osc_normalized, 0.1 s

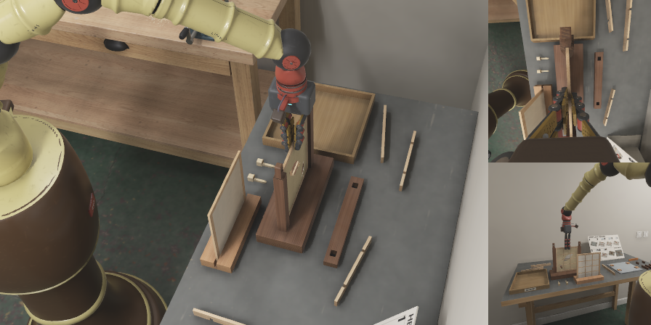R 732 -5 242, 0 1 -100, 93 -37 0, 6. Camera 690 -983 1355, -5 64 -77, 100 -3 -9

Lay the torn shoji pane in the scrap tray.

[0.002, 0.001, 0.015, 0.000, 0.000, 0.000, 1.00]
